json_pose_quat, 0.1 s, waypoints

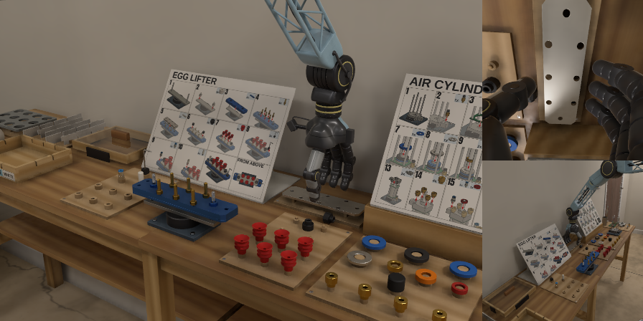R 849 -241 843, 0 0 -100, 100 -5 0, 72, tips 0 -48 176, 30 47 178, 0 46 178, -30 46 178. Base. Camera -279 -722 1381, 79 50 -36, 53 -85 -1
{"arm": {"position": [0.849, -0.241, 0.843], "rotation": [0.000, 0.725, 0.688, -0.001], "gripper": 0.072, "thumb": [0.000, -0.048, 0.176], "index": [0.030, 0.047, 0.178], "middle": [0.000, 0.046, 0.178], "ring": [-0.030, 0.046, 0.178]}, "base": [0.000, 0.000, 0.000]}

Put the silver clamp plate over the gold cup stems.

{"arm": {"position": [0.850, -0.240, 0.839], "rotation": [0.000, 0.725, 0.689, -0.003], "thumb": [0.000, -0.049, 0.176], "index": [0.030, 0.046, 0.178]}}
